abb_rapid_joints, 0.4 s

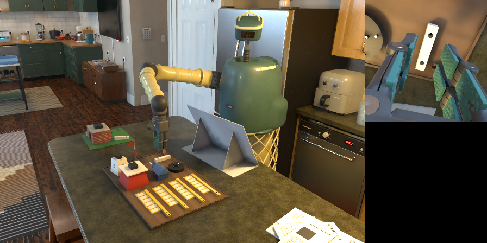R joints 104 23 74 87 104 81 -107, 812 1 104, -1 -1 -100, -22 -98 1, 34. Torso joints 654. Base. Camera 1780 1100 797, -67 -65 -36, -70 72 0
MoveAbsJ [104.1,23.4,74.3,86.9,103.7,81.4,-106.6], vmax, fine, tool0;
g_MoveTo 33.8;
Set_torso [654.3];
Set_base [0.0,0.0,0.0];

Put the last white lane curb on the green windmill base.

MoveAbsJ [103.4,23.6,74.1,87.3,103.0,80.1,-106.5], vmax, fine, tool0;
Set_base [0.2,0.0,0.0];
